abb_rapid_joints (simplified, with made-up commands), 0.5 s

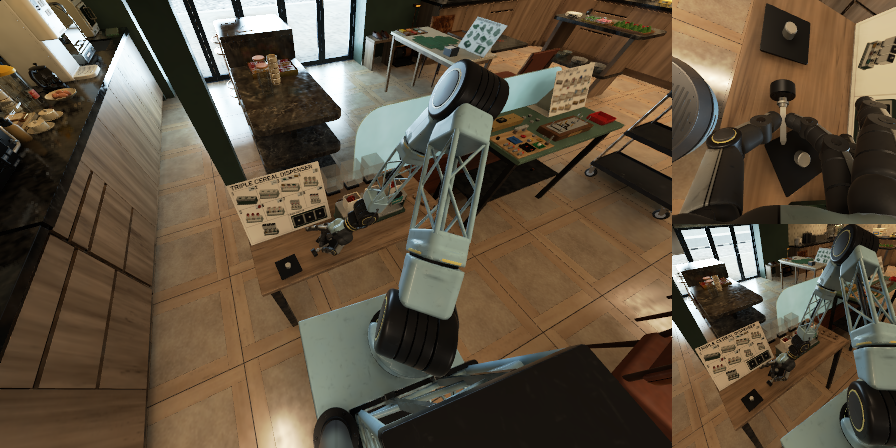R joints 37 52 27 132 75 17 -113, 528 78 61, 11 60 -79, 92 23 31, 2, tips 0 -15 175, 30 101 174, 0 10 177, -30 95 176. Torso joints 555. Base. Camera 10 181 938, 57 -18 -80, -30 -96 0
MoveAbsJ [36.6,52.3,27.2,131.9,75.1,16.8,-113.2], v10, fine, tool0;
g_MoveTo 1.8;
Set_thumb [0.0,-14.9,174.8];
Set_index [30.3,100.6,174.2];
Set_middle [0.0,10.2,177.3];
Set_ring [-30.3,94.5,176.0];
Set_torso [554.9];
Set_base [0.0,0.0,0.0];

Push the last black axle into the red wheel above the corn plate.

MoveAbsJ [43.1,58.6,31.7,133.8,95.9,17.3,-131.5], v60, fine, tool0;
g_MoveTo 0.0;
Set_thumb [0.0,-0.9,168.0];
Set_index [30.3,100.3,174.3];
Set_middle [0.0,-13.5,164.4];
Set_ring [-30.3,94.6,176.0];
